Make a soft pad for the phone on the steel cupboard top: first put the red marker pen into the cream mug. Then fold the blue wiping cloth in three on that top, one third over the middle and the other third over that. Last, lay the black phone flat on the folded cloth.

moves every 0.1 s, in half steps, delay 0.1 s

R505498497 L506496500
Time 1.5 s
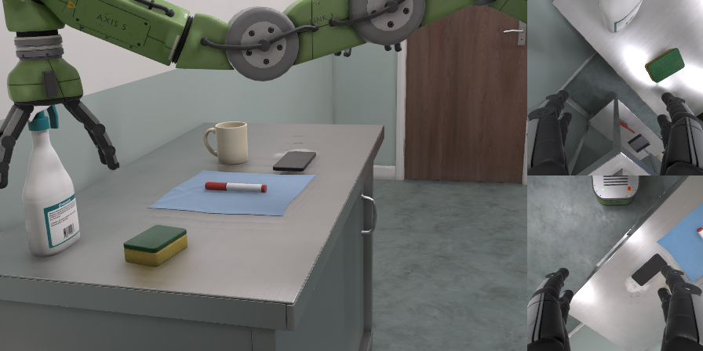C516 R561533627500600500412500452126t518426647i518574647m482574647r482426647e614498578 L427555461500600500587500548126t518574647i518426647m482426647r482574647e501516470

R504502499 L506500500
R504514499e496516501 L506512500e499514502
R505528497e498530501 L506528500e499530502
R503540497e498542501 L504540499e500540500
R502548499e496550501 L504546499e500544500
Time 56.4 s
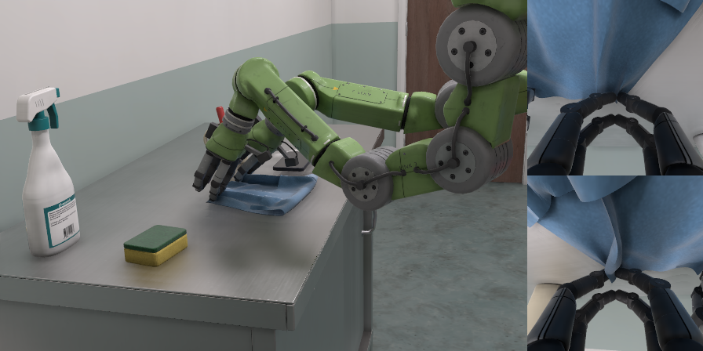C516 R482595592438572532454500411000t518491645i518507644m482506644r482495643e594555549 L469596560457589513471500404000t518509645i518494644m482495644r482506644e547577508

R504484499 L504486499
R509476498t500509496i500489495m500490495r500510495 L507476498m500515493r500485493
R514472496t500505498i500495498m500495498r500505498 L512472495t500492497i500509497m500509496r500491496
R514472496t500504499i500497499m500497500r500503500 L512474493t500496498i500504499m500504498r500495498
R511478497m500497499 L509480497t500495498m500505498
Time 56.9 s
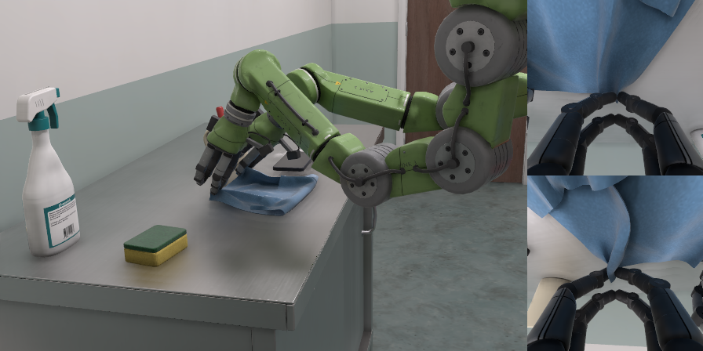C516 R483591592438572532454500411001t518490645i518507644m482506644r482494644e595556549 L470591560457589513471500404000t518510646i518494644m482494645r482506645e547576509

Ri500496499r500504499 L505490497
Rt500505498m500495498r500505498
Ri500495498
hold
R509494498499498502500 L509494497501500502500
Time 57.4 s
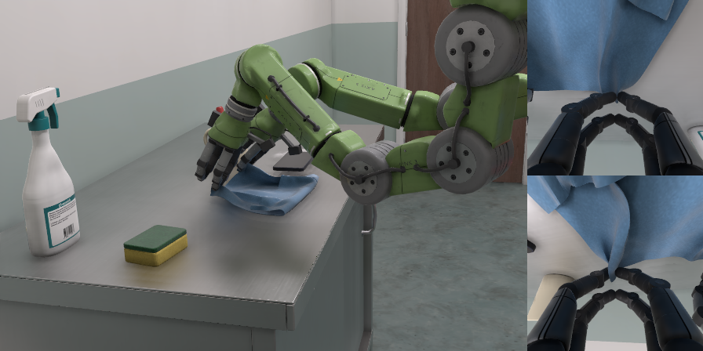C516 R484589592438572532454500411001t518491646i518507645m482506645r482494645e595557549 L470590559457589513471500404000t518510646i518494645m482494645r482506645e547575509

R526480495501494504500 L527478487503502509500
R546466493503492505500 L546466478505504518500
R562468489503494505500t500506498i500494498m500494498r500506498 L559470470506502523500t500494498i500505498m500507498r500494498
R566478488504498507500t500507497i500492497m500492497r500508497 L565480465506500523500t500493497i500507497m500509496r500492496e566532455
R566492488504500507500t500509497i500490496m500490496r500510496 L565492465506500521500t500491496i500509496m500511495r500489495e569536450
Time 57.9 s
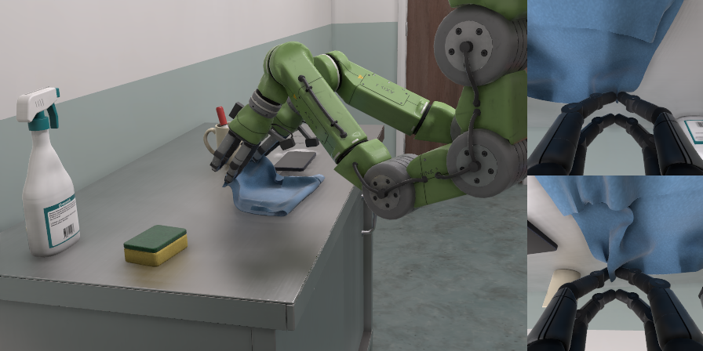C516 R494583590434569530458500409001t518491646i518508645m482506645r482494645e602566548 L480584554446582518469500405000t518510646i518494645m482494645r482506645e556580503

R562502489502500507500t500510495i500487494m500488494r500512494e551548488 L564500467506500521500t500490496i500512495m500513494r500487494e568538445
R560514487503500505500t500512495i500485493m500486493r500514493e553546484 L563512471506500521500t500488495i500513494m500514493r500485493e570542439
R556518485503500505500t500513494i500483492m500484492r500516492e553542482 L559518478506500521500t500487494i500515493m500516492r500484492e567536436
R548526485503500505500r500515492 L553526482505498518500i500516492
R539526489503500505500 L544528484504498516500t500489495i500513494m500514494r500486494
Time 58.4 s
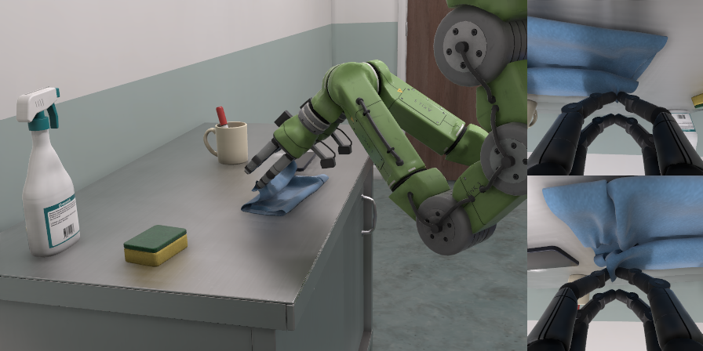C516 R509586586430564532458500409000t518491646i518508645m482506645r482495645e617580544 L496586547431569523469500405000t518509646i518494645m482495645r482505645e575590487

R530524496503500505500t500511495i500486494m500487494r500512494 L530526484502500513500t500490496i500511495m500512495r500488495
R522518502t500507497i500492497m500493497r500507497 L519520485503500511500t500495498i500505498m500506498r500494498
R514510502t500505498i500493498m500495498r500505498 Li500506498
Rt500506497i500492497m500493497r500506497 Lt500494497i500508497m500508496r500492496
Rt500507497i500489496m500491496r500508496 Lt500493497i500510496m500510496r500490496
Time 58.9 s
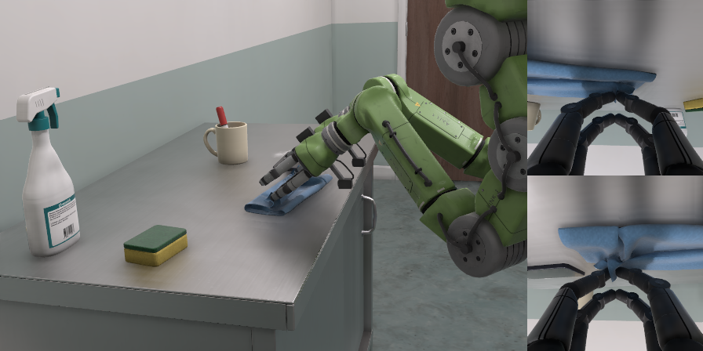C516 R515590586428562533458500409001t518492646i518509646m482506645r482494645e625586542 L502590544425561524469500405000t518508646i518493645m482494646r482506646e584594475

Rt500509496i500487494m500489495r500511495 Lt500491496i500513494m500512494r500488494
R504498501500502500500i500486494m500488495r500512495 Lt500489495i500515493m500515493r500485493
R515496500500504500500i500487494m500489495r500511495 L503498497t500488494i500517491m500517491r500483491
R525496499502504501500t500508496i500489495m500491496r500509496 Li500518491
R530498503502504501500t500507497i500490496m500492497r500508497 Lt500488494m500517491r500483491
R531498507t500505497i500491496m500493497r500506497
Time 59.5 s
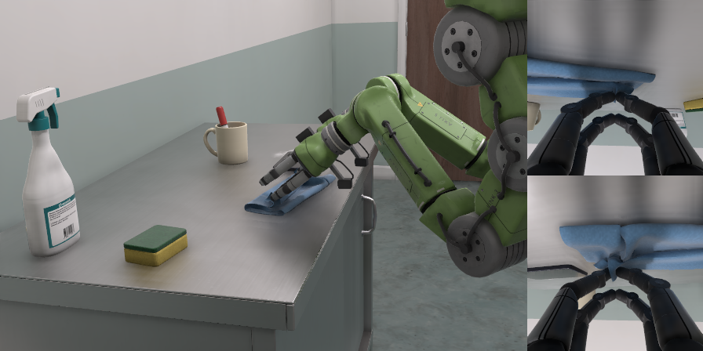C516 R517590586429562534457500410001t518492646i518509646m482506645r482495645e627587541 L502591544425561524469500405000t518507646i518493645m482495645r482505645e584594475

R529500515t500504499i500491497m500494498r500506498
R525500522r500505498 Li500519491
R520502525t500501500m500495498
R518500524t500502499m500494498
Rt500502499i500494498m500495498r500505498 Lt500492497i500513495m500512495r500488495
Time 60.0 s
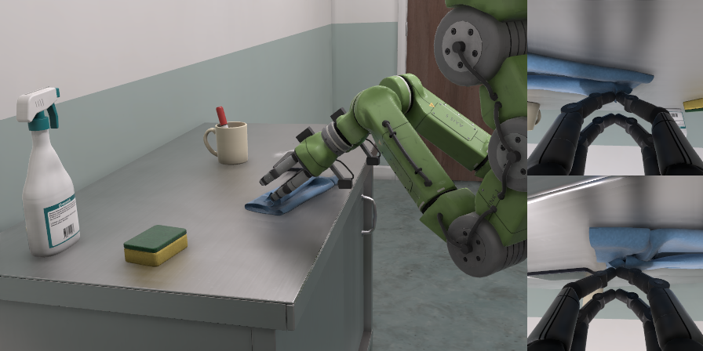C516 R524591590429561535456500410000t518495645i518507646m482506646r482494645e631589542 L502591544425561524469500405000t518507646i518493645m482495645r482505645e584594475

R506498502m500494498 Lt500495498i500508497m500507497r500493497
hold
hold
hold
R500488500497498495500t500501499i500496498m500496498r500504498 L503498497
R500476500495498488500t500493501i500504500m500505500r500495500 L504498493t500497498i500504498m500504498r500496498
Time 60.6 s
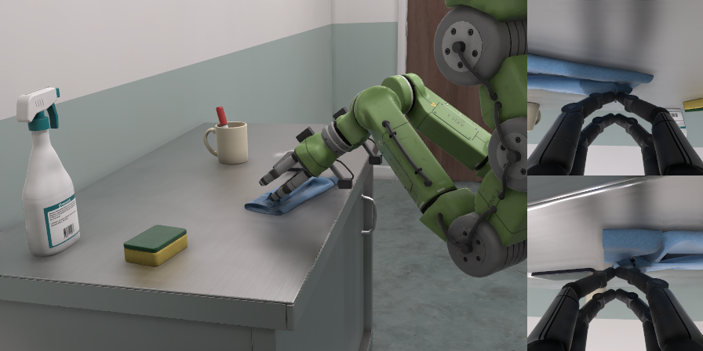C516 R525591591429561535456500410000t518494645i518507646m482506646r482494646e632589542 L502591544425561524469500405000t518508646i518493646m482494646r482506646e584594475

R501470496492500483500t500482501i500517501m500518501r500482501 L505498491t500505500i500495500m500494500r500506500
R500472492489502480500t500480501i500524501m500525501r500475501 L507498490t500503500i500496501m500495501r500505501
R501472490489502480500t500481501i500521501 L507498490t500509501i500490501m500490501r500510501
R503472488489502480500t500489500i500512500 L507494492501502498500t500503501i500495501m500495501r500505501
R505472489490502478500 L507472490496502486500t500507500i500492500m500492500r500508500
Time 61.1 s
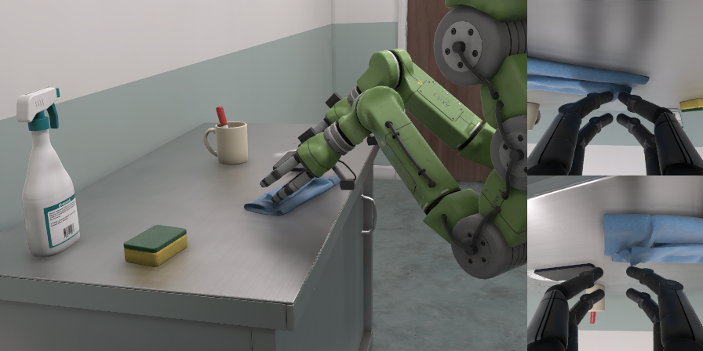C516 R525584590441575529455500410042t518471647i518529647m482529647r482471647e621578547 L503590541425562524469500405012t518514647i518487646m482487647r482513647e585594473

R503470490490502478500 L509448490491504474500t500510500i500489500m500489500r500511500
R502472492490502478500 L511438493490508470500t500515500i500485500m500484500r500516500
R503472490489502480500 L511438493488508469500t500513500i500487500m500486500r500514500
R503472488489502480500 L506444495488508469500
R503474488491502481500 L500452500490508472500
